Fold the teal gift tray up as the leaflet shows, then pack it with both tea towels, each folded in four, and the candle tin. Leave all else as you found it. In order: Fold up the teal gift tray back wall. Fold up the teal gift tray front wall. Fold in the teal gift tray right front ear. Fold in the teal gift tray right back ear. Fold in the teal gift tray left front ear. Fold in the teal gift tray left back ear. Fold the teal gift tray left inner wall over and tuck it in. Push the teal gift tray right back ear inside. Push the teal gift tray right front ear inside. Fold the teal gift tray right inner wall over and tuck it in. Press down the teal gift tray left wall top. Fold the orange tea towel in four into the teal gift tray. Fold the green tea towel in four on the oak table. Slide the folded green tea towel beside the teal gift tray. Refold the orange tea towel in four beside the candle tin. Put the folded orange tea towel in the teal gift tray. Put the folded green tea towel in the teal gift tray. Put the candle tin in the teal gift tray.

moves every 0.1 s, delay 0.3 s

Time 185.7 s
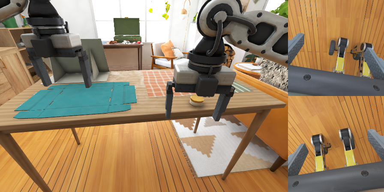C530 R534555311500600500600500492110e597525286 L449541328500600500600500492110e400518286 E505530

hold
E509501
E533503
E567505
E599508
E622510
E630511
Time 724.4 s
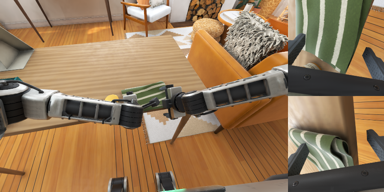C552 R525621330474578556516561422107e602543295 L490620322492579561516561423106e424562288 E494553

R500502500e505512492 L499502500
R501502500e503510493 L499502500
R501502500e502509494 L500502500
R500502500e502508495 L500502500
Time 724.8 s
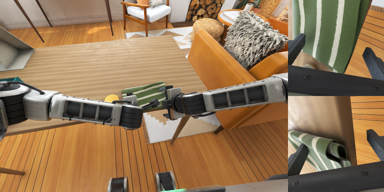C552 R525622330474578556516561422107e604549291 L490622322493579561516561423106e424562288 E494553

R500503500e502510494 L500502500
R500503500500500500500e502513492 L500502500
Re502514490 L500502500
R500501500e502514489
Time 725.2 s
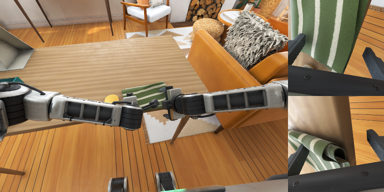C552 R525623330474578556516561423107e606553289 L490622322492579561516561423106e424562288 E494553

R500502500e502514489 L500502500
R500502500e501515489
Re501511492
R500500500e500496503 L500500500
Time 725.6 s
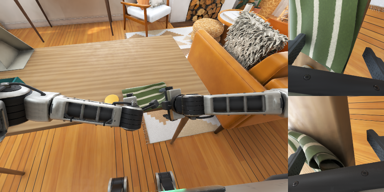C552 R525624330474578556516561423107e607559285 L490623322492579561516561423106e424563288 E494553

hold
hold
hold
hold
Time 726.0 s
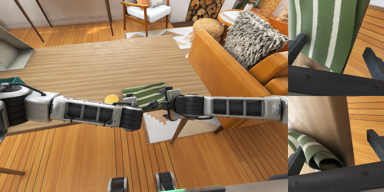C552 R525624330474578557516562423107e607562282 L490623322492579561515562423106e424563288 E494553

hold
R499500498500500500497e501511491 L501501500500500499503
R500500497500500500490e502520482 L502501500500499499494
R502500497500500500496e502516485
R502501498e501508492 L501499499500500500487
